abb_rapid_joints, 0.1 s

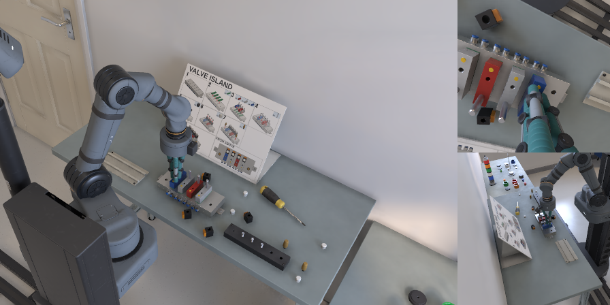R joints -68 85 17 121 -12 49 83, 403 58 931, 0 0 -100, -92 40 1, 8. Torso joints 735. Base. Camera -434 -607 2087, 63 35 -69, 55 -83 7
MoveAbsJ [-67.9,85.4,16.9,121.4,-12.5,48.8,82.7], vmax, fine, tool0;
g_MoveTo 7.7;
Set_torso [735.0];
Set_base [0.0,0.0,0.0];

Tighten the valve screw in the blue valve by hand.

MoveAbsJ [-72.2,89.9,18.5,118.6,-12.8,49.9,110.0], vmax, fine, tool0;
g_MoveTo 0.1;
Set_base [0.0,-0.1,0.0];
